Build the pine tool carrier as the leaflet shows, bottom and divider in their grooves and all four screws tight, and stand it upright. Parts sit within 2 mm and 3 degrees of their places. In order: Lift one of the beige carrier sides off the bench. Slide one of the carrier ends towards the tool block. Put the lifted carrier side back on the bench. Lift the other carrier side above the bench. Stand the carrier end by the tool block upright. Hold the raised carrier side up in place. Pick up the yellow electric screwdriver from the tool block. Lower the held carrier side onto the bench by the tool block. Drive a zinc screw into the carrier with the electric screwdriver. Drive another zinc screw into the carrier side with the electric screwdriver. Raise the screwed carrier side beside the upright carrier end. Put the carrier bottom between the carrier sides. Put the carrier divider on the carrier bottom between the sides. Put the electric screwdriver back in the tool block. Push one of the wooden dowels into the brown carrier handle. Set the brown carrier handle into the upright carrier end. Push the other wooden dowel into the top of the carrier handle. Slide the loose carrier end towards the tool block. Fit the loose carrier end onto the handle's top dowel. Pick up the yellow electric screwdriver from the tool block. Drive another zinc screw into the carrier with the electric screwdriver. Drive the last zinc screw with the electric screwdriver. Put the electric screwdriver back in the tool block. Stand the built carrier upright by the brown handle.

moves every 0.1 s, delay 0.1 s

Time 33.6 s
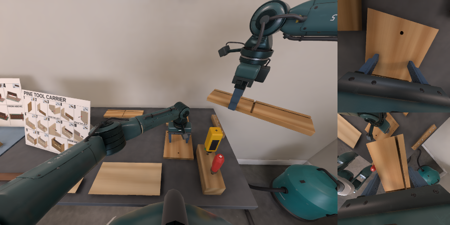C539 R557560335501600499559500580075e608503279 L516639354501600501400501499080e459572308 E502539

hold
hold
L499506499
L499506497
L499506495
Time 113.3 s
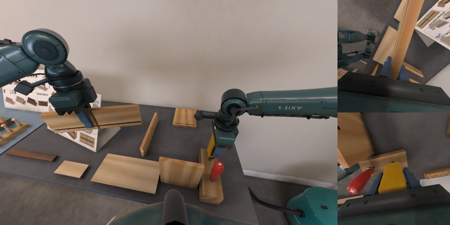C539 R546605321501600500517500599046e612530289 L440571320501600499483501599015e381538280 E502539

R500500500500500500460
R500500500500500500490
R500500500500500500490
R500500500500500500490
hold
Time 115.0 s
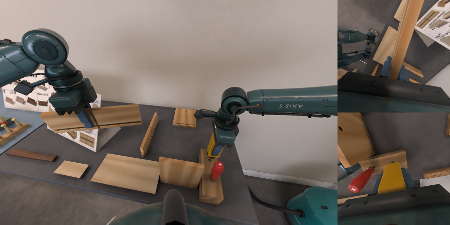C539 R546602321501600500517500599042e612529288 L440571319501600499483501599015e381538280 E502539

R501479501
R501478501
R500478500
R500477500
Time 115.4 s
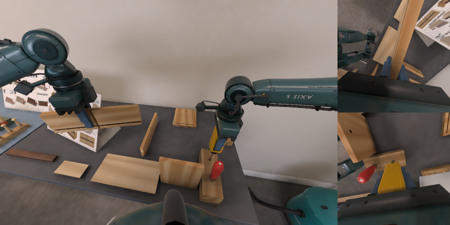C539 R546593321501600499517500599042e613525287 L440571319501600499483501599015e381538280 E502539

R500476500
R500478500
R500482500
R499486500
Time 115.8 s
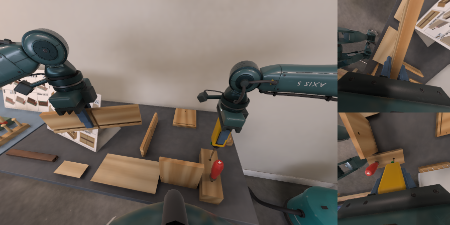C539 R546585321501600500517500599042e613522285 L440571320501600499483501599015e381538280 E502539

R499490499
hold
hold
hold
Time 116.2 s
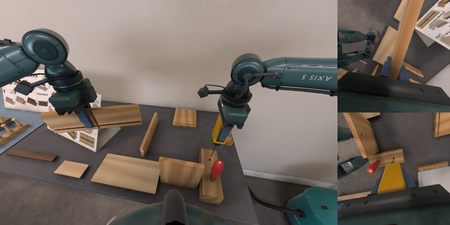C539 R546582321501600500517500599042e613521285 L440571319501600499483501599015e381538280 E502539

R500499500
hold
R502499503
R506499506
R512499511e503499496
R517499516
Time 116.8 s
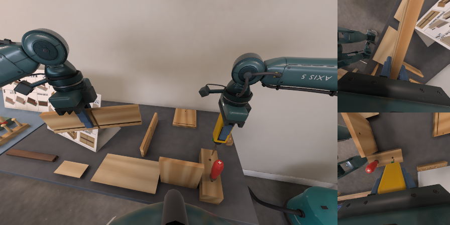C539 R548582324501600499517500599042e613521284 L440571319501600499483501599015e381538280 E502539

R522498522
R526497527
R529497530500501499500
R531498531
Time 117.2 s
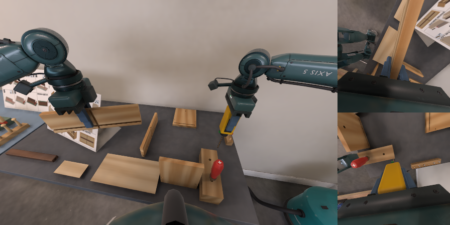C539 R559581335501600499517501598042e615523283 L440571319501600499483501599015e381538280 E502539

R531498531
R531498531
R530499531
R528500529
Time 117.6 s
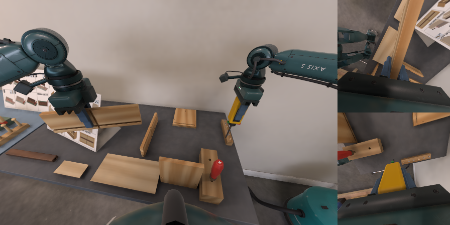C539 R572581348501600499518501598042e614525285 L440571319501600499483501599015e381538280 E502539

R524503526
R520507522e493502508
R514511517
R510513514
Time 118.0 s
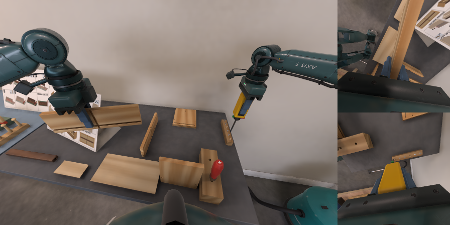C539 R581585358501600499518501598042e611527288 L440571319501600499483501599015e381538280 E502539

R508515511
R507515509
R506513507
R504511505
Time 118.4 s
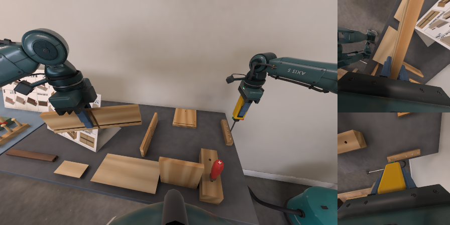C539 R584591362502600499518500598042e610530291 L440571319501600499483501599015e381538280 E502539

R502507504
R501504502
R501501501
hold
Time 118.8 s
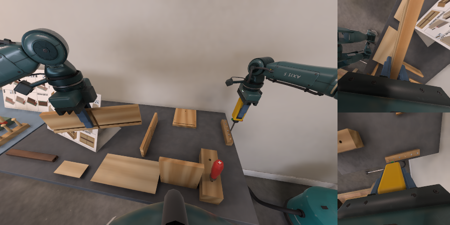C539 R585594363502600499518500598042e609532291 L440571319501600499483501599015e381538280 E502539

R500499500
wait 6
R500498500
hold
R500497499
hold
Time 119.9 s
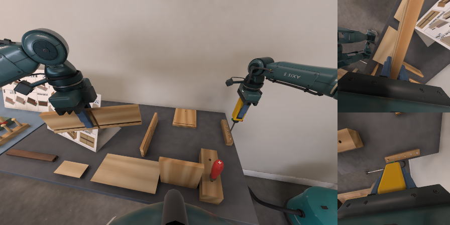C539 R585594363502600499518500598042e609532291 L440571319501600499483501599015e381538280 E502539

hold
hold
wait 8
R500500500
hold
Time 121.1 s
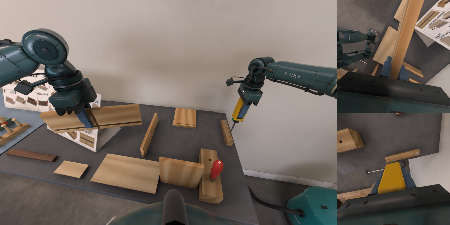C539 R585594363502600499518500598042e609532291 L440571319501600499483501599015e381538280 E502539

R500501500
R500501500
R500501500
R500500500
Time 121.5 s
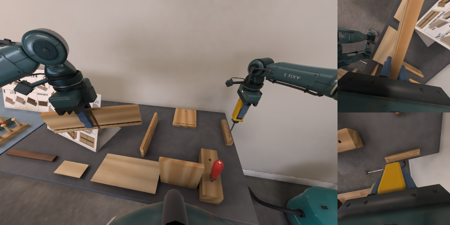C539 R585595363502600499518500598042e609532291 L440571319501600499483501599015e381538280 E502539

R500500499
R500501499
R500501500
R500501500
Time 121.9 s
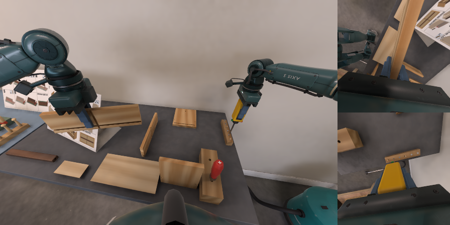C539 R585596363502600499518500598042e609532291 L440571319501600499483501599015e381538280 E502539

hold
R500501499
R500501500
R500501500
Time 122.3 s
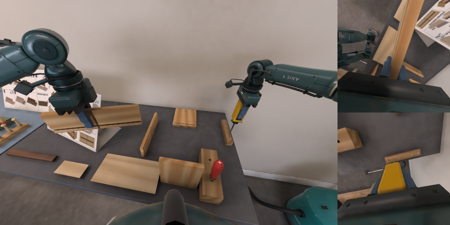C539 R585596363502600500518500598042e609533291 L440571320501600499483501599015e381538280 E502539

hold
R500500500
R500501499
hold
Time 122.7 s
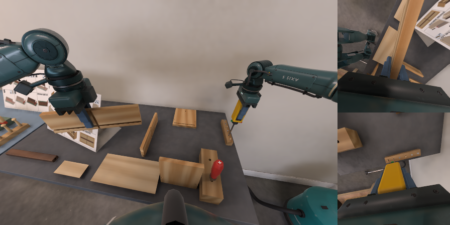C539 R585597363502600500518500598042e609533292 L440571320501600499483501599015e381538280 E502539

R500501500
R500499500
R500499500
hold
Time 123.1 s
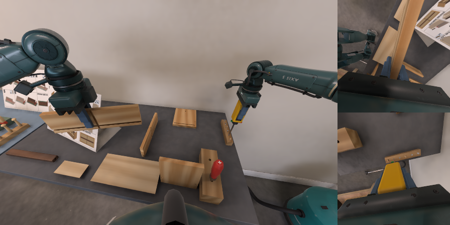C539 R585597363502600499518500598042e609533291 L440571319501600499483501599015e381538280 E502539

hold
hold
hold
R500500500
hold
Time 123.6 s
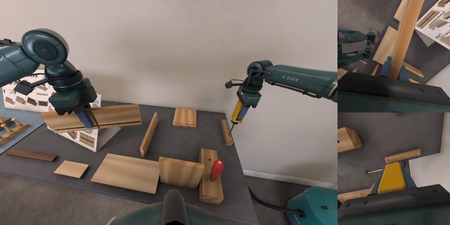C539 R585597363502600499518500598042e609533291 L440571319501600499483501599015e381538280 E502539

hold
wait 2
R500501500
hold
R500500500
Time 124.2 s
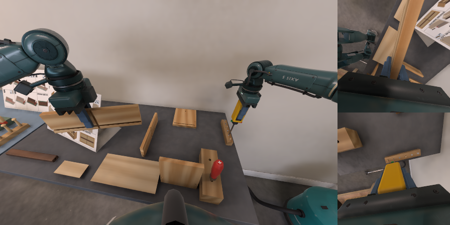C539 R585597363502600500518500598042e609533292 L440571320501600499483501599015e381538280 E502539

hold
hold
hold
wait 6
R500498500
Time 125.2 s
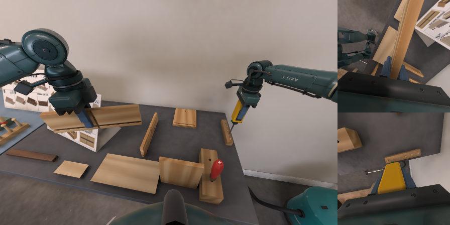C539 R585597363502600499518500598042e609533292 L440571320501600499483501599015e381538280 E502539

hold
R500497500
R500495500
hold
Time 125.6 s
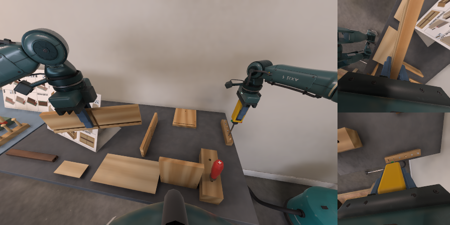C539 R585596363502600499518500598042e609533291 L440571319501600499483501599015e381538280 E502539

hold
hold
hold
hold
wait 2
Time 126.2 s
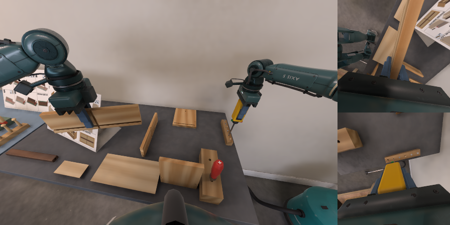C539 R585596363502600499518500598042e609533291 L440571319501600499483501599015e381538280 E502539

hold
hold
hold
hold
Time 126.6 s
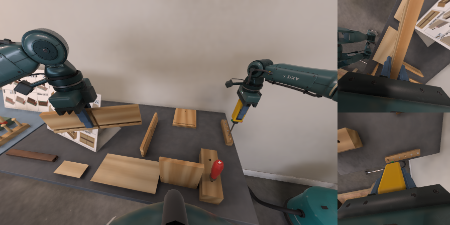C539 R585596363502600499518500598042e609533291 L440571319501600499483501599015e381538280 E502539

hold
hold
hold
R501499500500500501500
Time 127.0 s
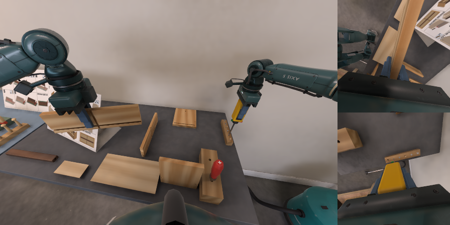C539 R585596363502600499518500598042e609533291 L440571319501600499483501599015e381538280 E502539

hold
hold
hold
hold
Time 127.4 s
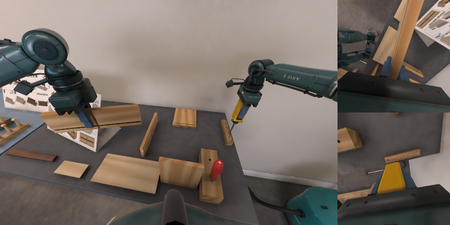C539 R586596363501600499518501598042e609533291 L440571319501600499483501599015e381538280 E502539

hold
hold
hold
hold
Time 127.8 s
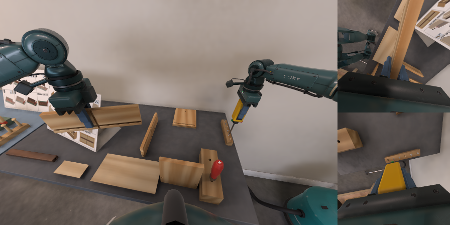C539 R586596363501600499518501598042e609533291 L440571319501600499483501599015e381538280 E502539

hold
hold
hold
hold
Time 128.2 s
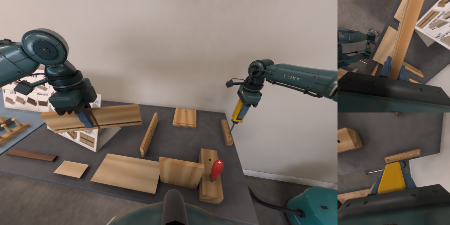C539 R586596363501600499518501598042e610533291 L440571319501600499483501599015e381538280 E502539

hold
hold
hold
hold
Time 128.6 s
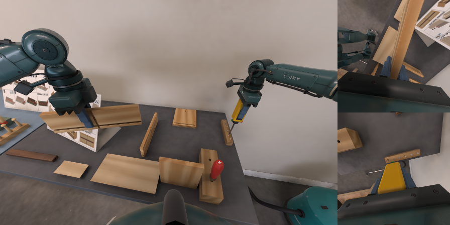C539 R586596363501600499518500598042e610533291 L440571319501600499483501599015e381538280 E502539

hold
hold
hold
hold
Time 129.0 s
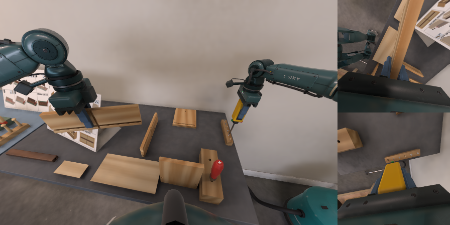C539 R586596363501600499518500598042e610533291 L440571319501600499483501599015e381538280 E502539

R500500500
hold
R500501500
hold
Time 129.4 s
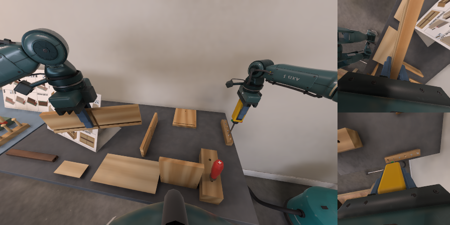C539 R586596364501600499518501598042e609533291 L440571319501600499483501599015e381538280 E502539

R500501499
R500501499
R500501500
R500502500
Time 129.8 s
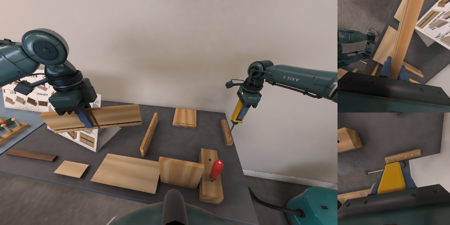C539 R586597363501600500518500598042e610533291 L440571320501600499483501599015e381538280 E502539

hold
R500501499
hold
R500499501
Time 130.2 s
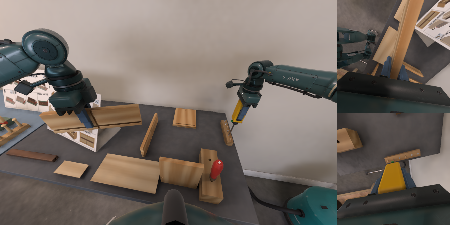C539 R586597363501600500518500598042e610533291 L440571320501600499483501599015e381538280 E502539

hold
hold
hold
hold
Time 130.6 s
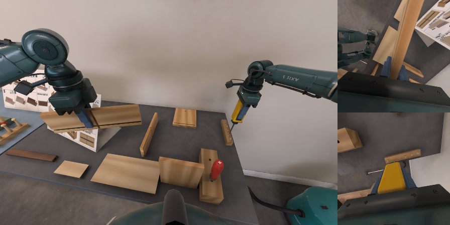C539 R586597364501600499518501598042e609533292 L440571319501600499483501599015e381538280 E502539

R500500500
hold
R500501500
hold
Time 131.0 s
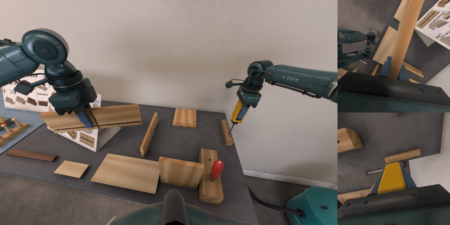C539 R586597364501600499518501598042e609533292 L440571320501600499483501599015e381538280 E502539

R500502500
hold
hold
hold
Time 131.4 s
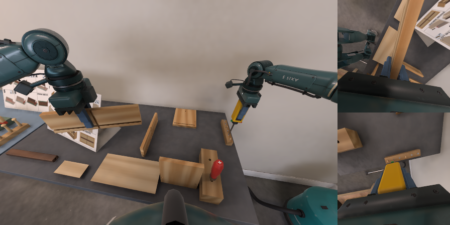C539 R586597364501600499518500598042e609533292 L440571320501600499483501599015e381538280 E502539

hold
hold
R501501500
hold
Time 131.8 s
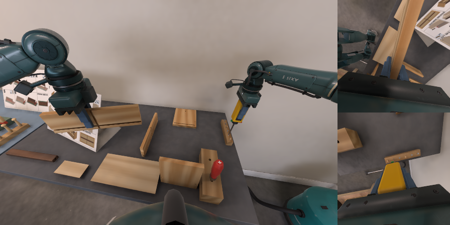C539 R586597364501600499518500598042e609533292 L440571320501600499483501599015e381538280 E502539

hold
hold
hold
hold
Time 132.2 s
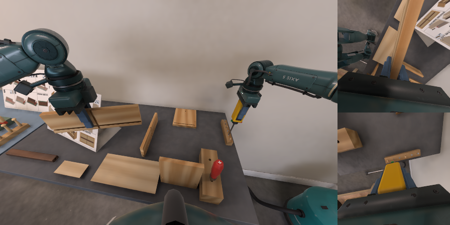C539 R586597364501600499518500598042e609533292 L440571320501600499483501599015e381538280 E502539

hold
hold
hold
hold
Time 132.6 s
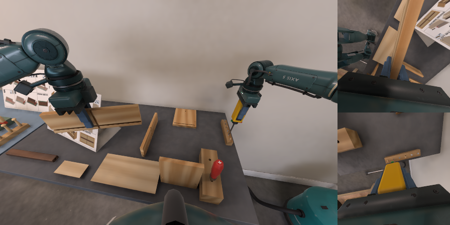C539 R586597364501600499518500598042e609533292 L440571320501600499483501599015e381538280 E502539

R500502500
hold
R500501500
hold
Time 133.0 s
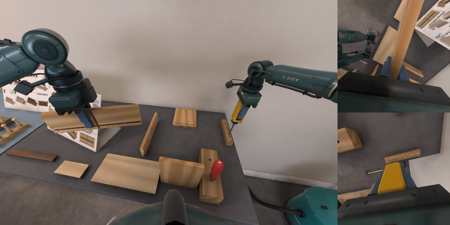C539 R586597364501600500518500598042e610533292 L440571320501600499483501599015e381538280 E502539

hold
hold
hold
hold
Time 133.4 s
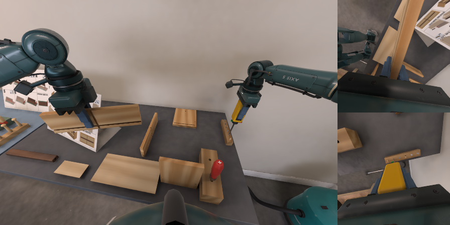C539 R586597364501600499518500598042e609533292 L440571320501600499483501599015e381538280 E502539

hold
hold
hold
hold
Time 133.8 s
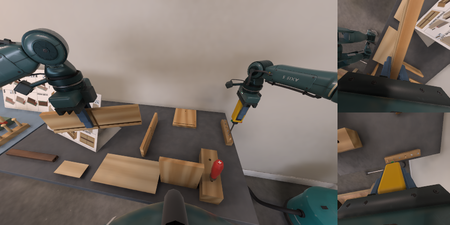C539 R586597364501600499518500598042e609533292 L440571320501600499483501599015e381538280 E502539

hold
hold
hold
hold
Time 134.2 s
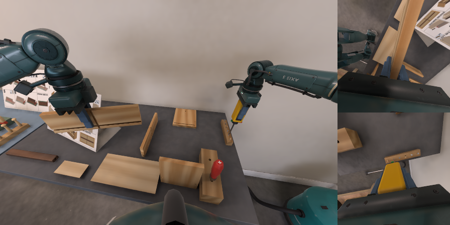C539 R586597364501600499518500598042e609533292 L440571320501600499483501599015e381538280 E502539

hold
hold
hold
hold
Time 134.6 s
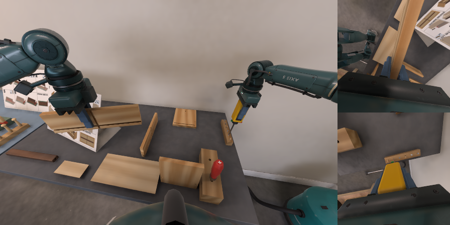C539 R586597364501600499518500598042e609533292 L440571320501600499483501599015e381538280 E502539

hold
hold
hold
hold
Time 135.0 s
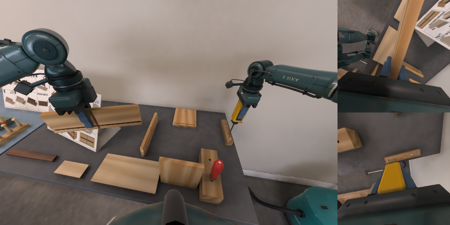C539 R586597364501600499518500598042e609533292 L440571320501600499483501599015e381538280 E502539

hold
hold
hold
hold
